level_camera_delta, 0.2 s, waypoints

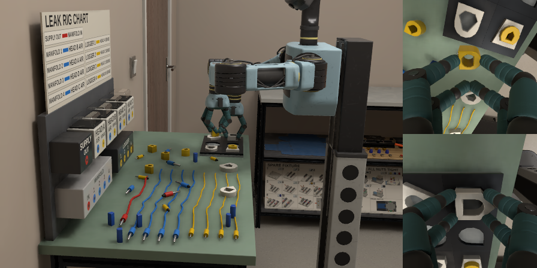R 134 505 1935, 0 100 1, 100 0 -7, 32, tips 19 -24 130, 19 24 131, -19 24 131, -19 -25 131. L 63 435 1726, 1 100 -1, 97 0 23, 22, tips 19 19 131, 19 -19 131, -19 -6 126, -19 6 126. Base. Camera 542, 0 25 97, 100 -2 0

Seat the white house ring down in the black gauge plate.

R500506501500500500485t500512496i500481493m500480493r500520493 L500500500500500500485t500487496i499522491m500506497r500494497 B500500500
